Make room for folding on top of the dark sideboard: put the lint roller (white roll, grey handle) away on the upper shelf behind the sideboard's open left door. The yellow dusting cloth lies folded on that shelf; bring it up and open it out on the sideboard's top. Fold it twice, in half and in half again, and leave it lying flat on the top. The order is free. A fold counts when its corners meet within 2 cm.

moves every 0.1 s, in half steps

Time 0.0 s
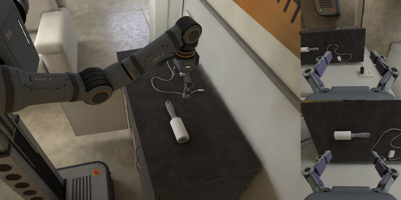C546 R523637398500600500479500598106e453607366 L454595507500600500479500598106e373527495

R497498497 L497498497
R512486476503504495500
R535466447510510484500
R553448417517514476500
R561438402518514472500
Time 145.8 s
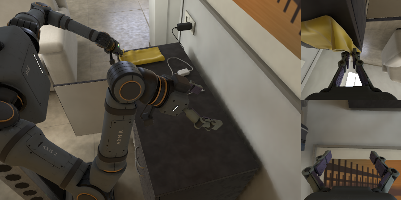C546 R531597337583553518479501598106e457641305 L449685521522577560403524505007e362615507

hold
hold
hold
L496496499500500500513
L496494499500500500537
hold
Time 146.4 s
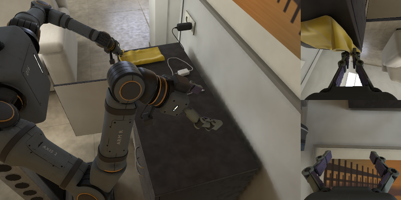C546 R531597337583553518479501598106e457641305 L449685521521577560403524504009e362614508

L499486498502500501500
L502456494504498501500e513482506
L506420491505496503500e513492506
L508394492507494506500e515498504
L506392491506494508500e509532496
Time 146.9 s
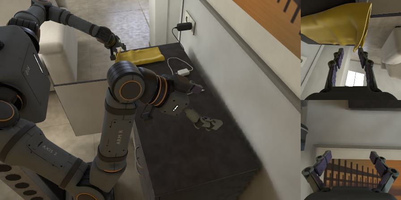C546 R531597337583553518479501598106e457640305 L450674520519576562402522503044e364612508

L502422494e505536497
hold
hold
L494496500
hold
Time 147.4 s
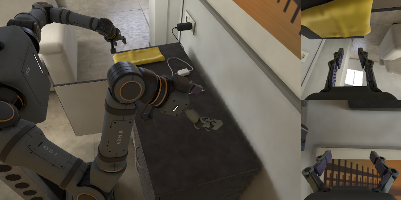C546 R531597337583553518479501598106e457641305 L451665519516576564402519502044e365616508

L496496499500500500500
hold
hold
hold
hold
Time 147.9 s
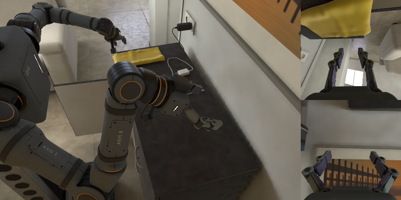C546 R531597337583553518479501598106e457641305 L451665519516576564402519502044e365616508

L524508525498518508500
L555518550498538514500
L575528568497552518500
L580528571497558518500
L577526570498560516500
